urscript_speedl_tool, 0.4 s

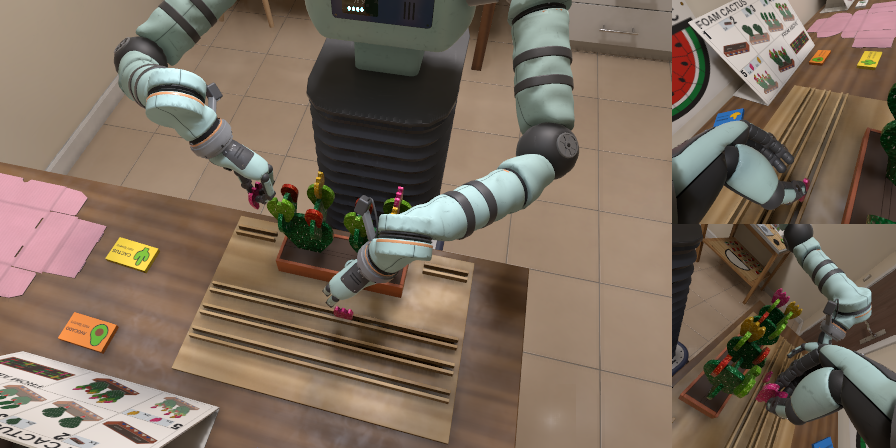R -169 655 514, -9 99 5, 91 10 -41, 5, tips 12 31 104, 18 48 105, 3 49 105. L -32 771 403, -8 89 45, 73 -26 63, 21, tips 13 -23 104, 17 -56 105, 3 -56 105. Base. Camera 934, -5 83 56, 100 6 0

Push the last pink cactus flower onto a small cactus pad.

speedl(in_tool([0.058, 0.054, -0.003, -0.03, -0.07, -0.35]), a=5) # right
rq_move(255) # right
set_thumb([0.000, 0.000, 0.000]) # right
set_index([0.000, 0.000, 0.000]) # right
set_middle([0.000, 0.000, 0.000]) # right
speedl(in_tool([-0.059, -0.056, 0.137, -0.06, 0.37, -0.76]), a=5) # left
rq_move(188) # left
set_thumb([0.000, 0.000, 0.000]) # left
set_index([0.000, 0.000, 0.000]) # left
set_middle([0.000, 0.000, 0.000]) # left
set_base([0.000, 0.000, 0.000])
